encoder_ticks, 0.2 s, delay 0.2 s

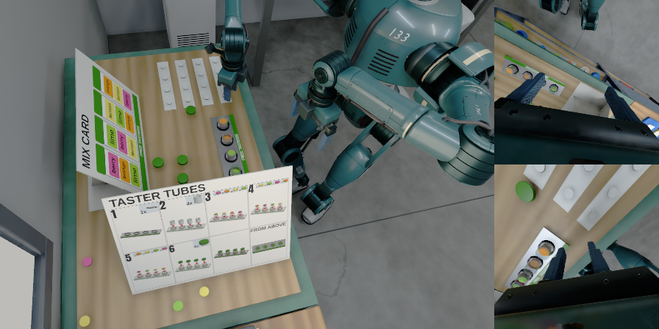R joints 91 53 -107 114 -96 75 116, 405 -219 94, 0 0 -100, -81 -59 0, 41. L joints 114 33 -102 118 -72 82 -98, 361 91 245, 0 0 -100, 0 100 0, 110. Torso joints 429. Base. Camera 817 422 945, -32 -39 -86, -85 52 9
3082,2651,833,3347,957,2902,3363,41,3343,2428,885,3396,1229,2981,930,110,429,0,0,2048

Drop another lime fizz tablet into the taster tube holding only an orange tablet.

3082,2651,833,3348,957,2902,3363,41,3343,2429,885,3397,1229,2980,930,110,430,14,63,1889
